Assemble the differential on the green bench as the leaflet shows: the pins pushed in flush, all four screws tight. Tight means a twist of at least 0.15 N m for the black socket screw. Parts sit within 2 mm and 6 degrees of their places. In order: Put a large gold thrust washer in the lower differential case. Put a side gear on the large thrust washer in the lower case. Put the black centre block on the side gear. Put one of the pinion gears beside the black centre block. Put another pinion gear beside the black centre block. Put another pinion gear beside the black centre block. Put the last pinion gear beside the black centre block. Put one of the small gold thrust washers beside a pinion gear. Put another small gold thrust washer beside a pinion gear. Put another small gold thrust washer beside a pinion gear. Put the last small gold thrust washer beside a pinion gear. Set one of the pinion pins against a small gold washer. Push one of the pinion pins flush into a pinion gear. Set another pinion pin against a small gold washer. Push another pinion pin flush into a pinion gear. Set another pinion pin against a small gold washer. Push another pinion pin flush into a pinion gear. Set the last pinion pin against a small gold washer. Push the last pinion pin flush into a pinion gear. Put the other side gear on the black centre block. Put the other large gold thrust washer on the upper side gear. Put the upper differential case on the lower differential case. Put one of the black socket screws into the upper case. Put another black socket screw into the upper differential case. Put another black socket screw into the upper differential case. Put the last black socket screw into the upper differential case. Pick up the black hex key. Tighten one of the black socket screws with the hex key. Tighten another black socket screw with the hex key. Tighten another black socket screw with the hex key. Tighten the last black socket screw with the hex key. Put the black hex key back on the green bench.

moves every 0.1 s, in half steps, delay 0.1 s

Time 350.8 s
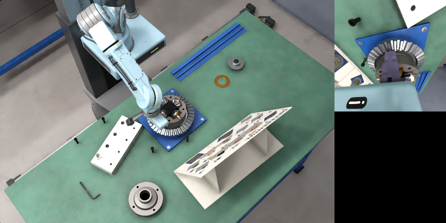C560 R469842431500600500434500575000e422751484

R506500502
R504500502
R504500502
R504500502
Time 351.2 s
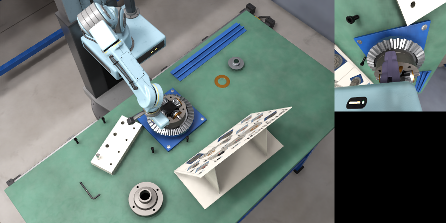C560 R470842431500600501434500575000e423751485

R504500502
R504500502
R504500502
R504502502
